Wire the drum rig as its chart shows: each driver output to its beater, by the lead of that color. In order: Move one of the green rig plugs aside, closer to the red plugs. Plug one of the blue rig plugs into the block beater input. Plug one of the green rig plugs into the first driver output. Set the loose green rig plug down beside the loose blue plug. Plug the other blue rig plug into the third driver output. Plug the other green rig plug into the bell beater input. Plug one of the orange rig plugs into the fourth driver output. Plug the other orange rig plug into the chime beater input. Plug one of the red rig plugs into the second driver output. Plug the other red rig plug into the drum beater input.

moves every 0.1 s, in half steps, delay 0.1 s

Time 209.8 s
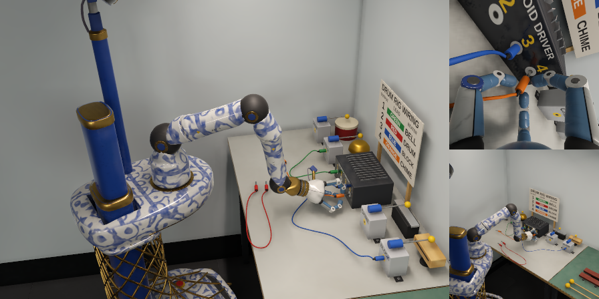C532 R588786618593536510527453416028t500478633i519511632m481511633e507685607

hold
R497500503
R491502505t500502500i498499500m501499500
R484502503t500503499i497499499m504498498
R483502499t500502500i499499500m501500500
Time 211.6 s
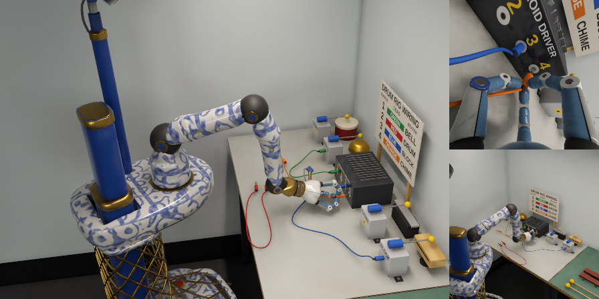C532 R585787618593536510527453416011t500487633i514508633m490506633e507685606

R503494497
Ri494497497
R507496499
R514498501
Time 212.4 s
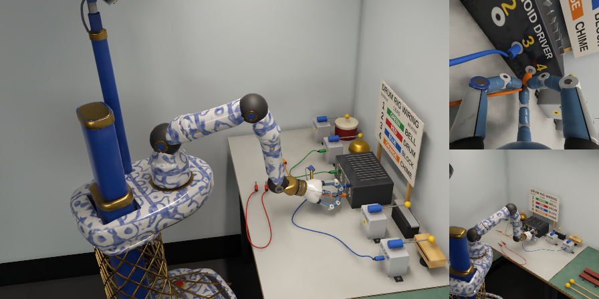C532 R586785618593536510527453416009t500487632i513507632m491505632e507685606

R513500502
R520500504
R525500504
R531500504t500503499
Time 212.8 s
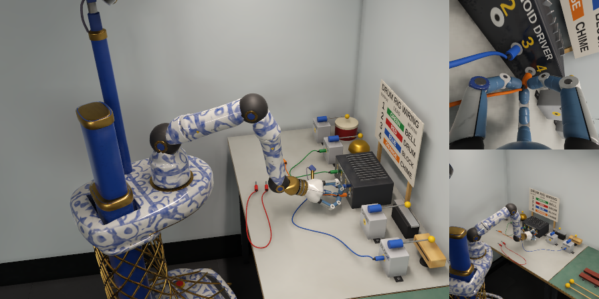C532 R587785618593536510527453416009t500487632i513507632m491505632e507685607

R532500503
R525500501
R518500502m504498498
hold
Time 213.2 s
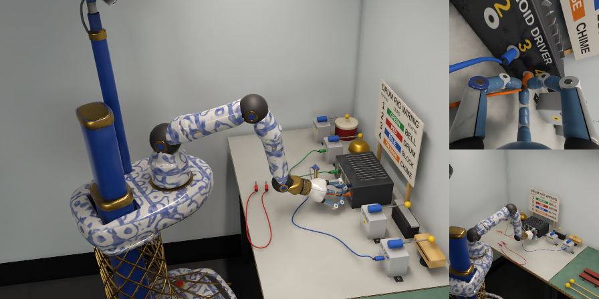C532 R590785618593536510527453416010t500487631i512507632m490505631e508686607

hold
R511502501
R504502499
R499502499
R499502499
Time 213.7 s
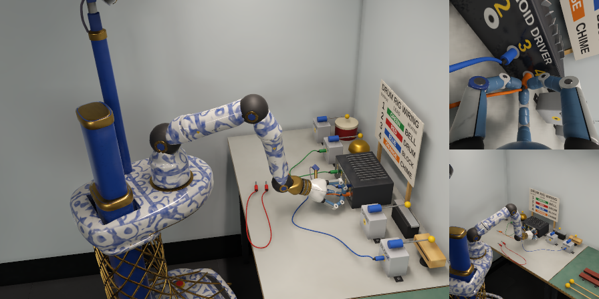C532 R590785618593536510527453416010t500487631i512507632m490505631e508685607

R499502499t500502500i496498498m502499499
Rt500499500i499500499m498501500
Rt500497501i501501500m496503501
Ri502501500m495503501
Rt500497500
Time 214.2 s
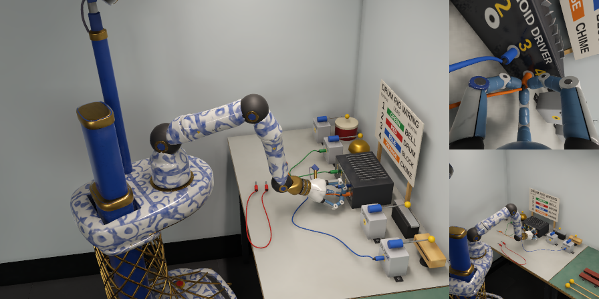C532 R590785618593536510527453416012t500486632i513507633m489506632e508685607

Ri502501500m497502500
R494494500500500503500t500494500i505503500m495503500
R492488500500500506500m495503500
R485474498499500514500
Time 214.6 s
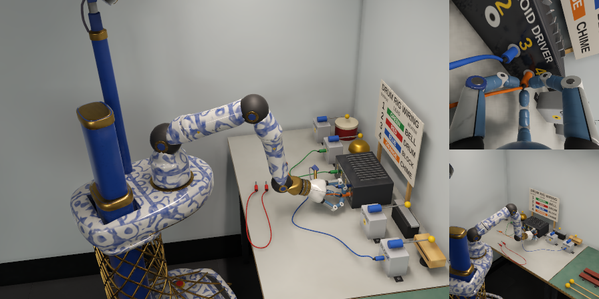C532 R589786618593536510527453416018t500483632i515508633m485509633e507685607

R479464498498498521500
R474466502498490518500
R477478505498480513500
R478486512498470510500
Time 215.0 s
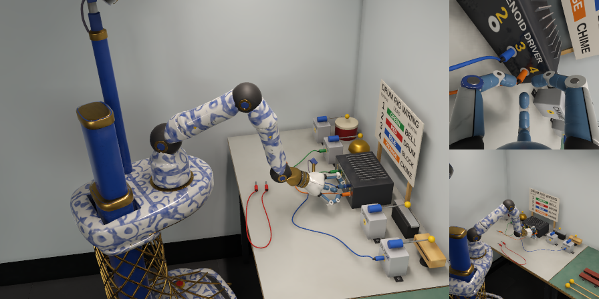C532 R585779618588547512535456417028t500478633i519511633m481511633e502674607

R478486517500464508500
R478488520500462506500
R480490523500462506500
R480492526500460506500e486498470
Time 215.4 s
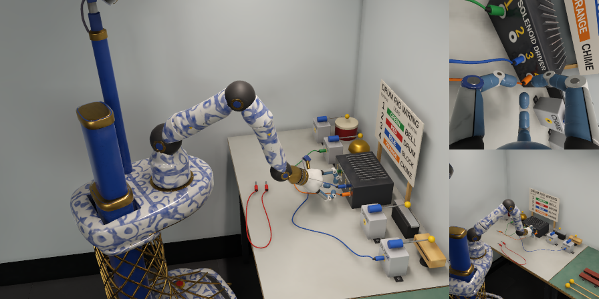C532 R580777622580552530555457428028t500478633i519511633m481511633e497670600

R480494529500460506500e490500474
R482494530498460504500
R482496530498460504500
R481496533498460504500
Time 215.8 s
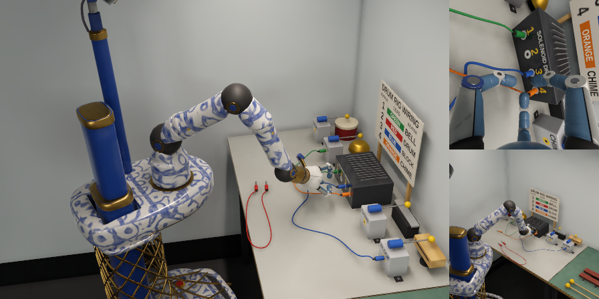C532 R576775628567555549574458447028t500478633i519511633m481511633e494670594

R481498536498462504500
R481498536497462503500
R481498539497460503500
R480498540496462504500
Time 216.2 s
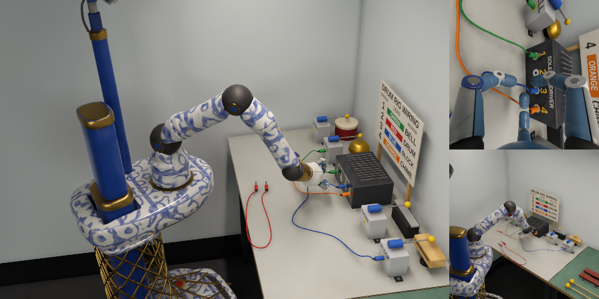C532 R571775636550558564586459470028t500478633i519511633m481511633e495671595

R479500543496462504500
R479500546497462503500
R479500549497462503500
R478500553494462503500
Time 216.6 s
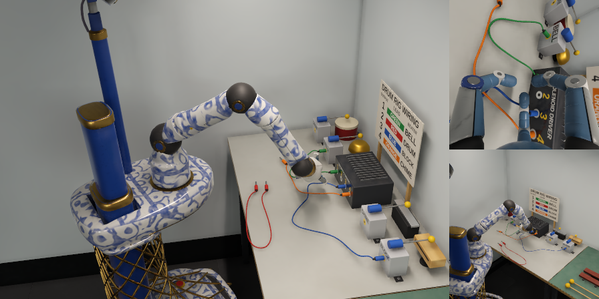C532 R567775644532561572591460493028t500478633i519511633m481511633e499672601

R476502557493462501500
R474504564493462501500e515510538
R471506569493464501500
R466508579490464501500
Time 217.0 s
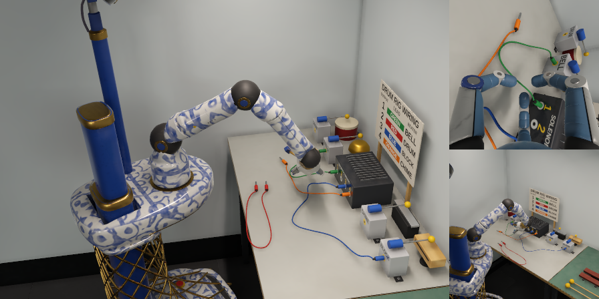C532 R561776657508565575589462524028t500478633i519511633m481511633e502674609

R463512587489464499500
R464518592487464498500
R466524588487466498500e509514567
R473526568487470498500e507518556
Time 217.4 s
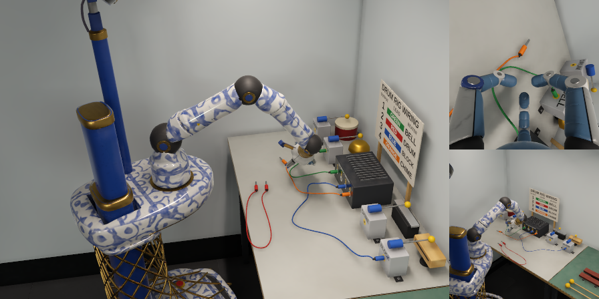C532 R553779675489571570580464549028t500478633i519511633m481511633e504675622

R484524542487476498500e506518543
R493518519492484497500
R498510507496490498500
hold
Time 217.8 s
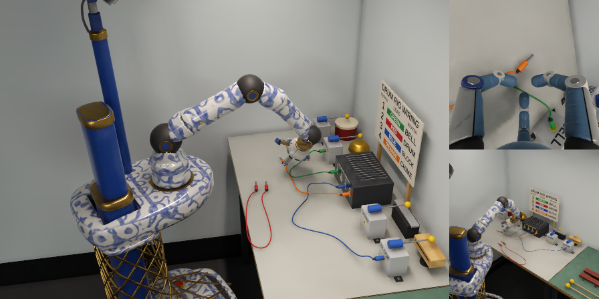C532 R549784685478577560569468565028t500478633i519511633m481511633e506679631

R500500500
hold
hold
R489510515499496499500
R479520530499494499500
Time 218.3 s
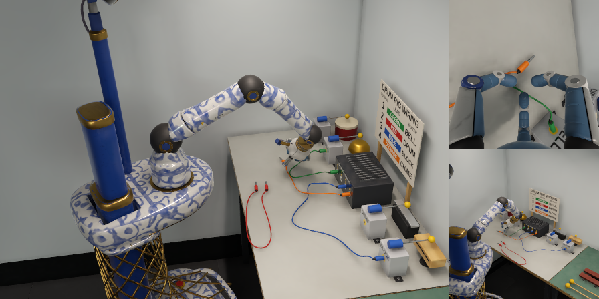C532 R548784685477577560568468567028t500478633i519511633m481511633e506680632

R474524537500492500500
R476522533500494500500
R483526523
R489530515
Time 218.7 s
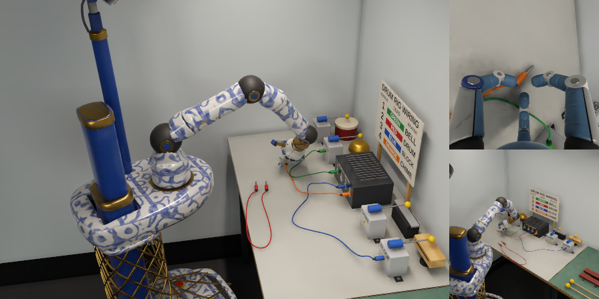C532 R544788691475577558564468570028t500478633i519511633m481511633e507682636

R495526507500498500500
R500518503
R501510499
R500508500
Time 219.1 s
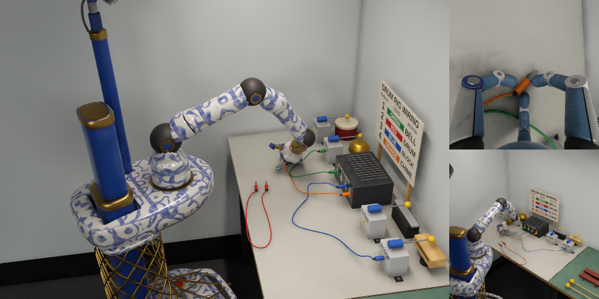C532 R542794694474578558563468571027t500478633i519511633m482511632e508685638

hold
R500508500m498499501
hold
Rm498498501
Rt500503501i497498500m500497501
R501508501t500505501i495497500m503497501
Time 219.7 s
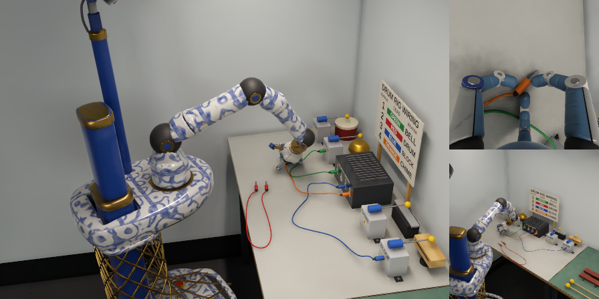C532 R542794694475578557563469571027t500479632i519511633m482512632e508685638

Rt500505500
Rt500504500i495497500m503496500
Rt500503500m503496500
Rt500501499i497498498m502497498
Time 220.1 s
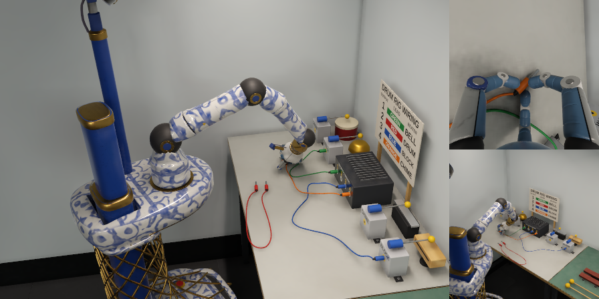C532 R543794694475578557563469571016t500484632i513508633m486510632e508685638

Rt500503498i495497496m504495497
Rt500505497i493496495m506494496
hold
hold
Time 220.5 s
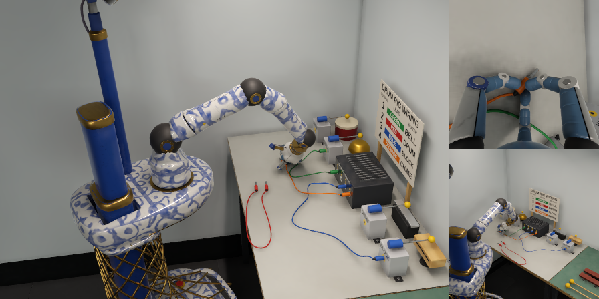C532 R543794694475578557563469571011t500485632i509505630m488509632e508685638

hold
R499496501
R500488500
R502476496i499499501m504495497e495484488
